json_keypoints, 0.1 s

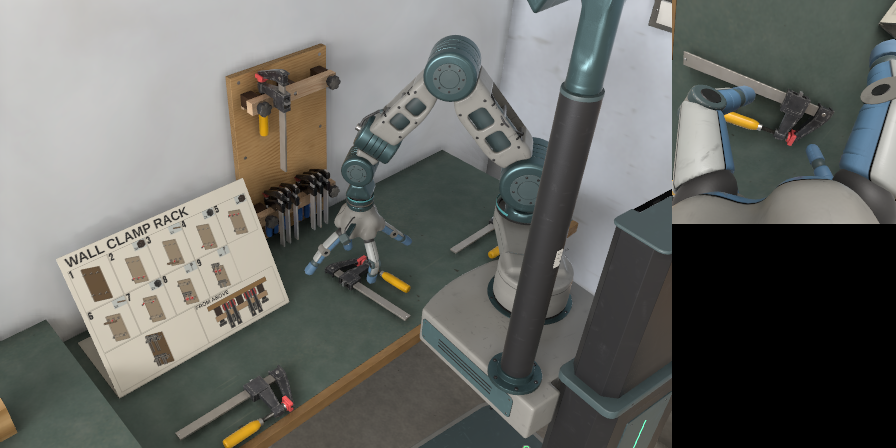R 446 115 67, -1 -1 -100, 98 -18 0, 104, tips 0 -62 157, 122 0 139, 0 61 157, -124 0 138. Base. Camera -533 855 1119, 65 -45 -61, -57 -82 0
{"arm": {"points": [446.9, 116.6, 187.0, 385.3, 126.3, 67.2, 507.2, 103.8, 66.9], "thumb": [0.0, -61.8, 157.0], "index": [122.5, 0.0, 138.6], "middle": [0.0, 61.2, 157.2], "ring": [-123.9, 0.0, 138.3]}, "base": [0.0, 0.0, 0.000]}

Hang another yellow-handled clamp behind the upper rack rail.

{"arm": {"points": [466.2, 133.7, 188.0, 405.6, 145.0, 68.0, 526.2, 119.1, 68.0], "thumb": [0.0, -62.4, 157.0], "index": [123.0, 0.0, 138.1], "middle": [0.0, 61.3, 157.1], "ring": [-124.3, 0.0, 138.3]}, "base": [-0.1, 0.0, 0.000]}
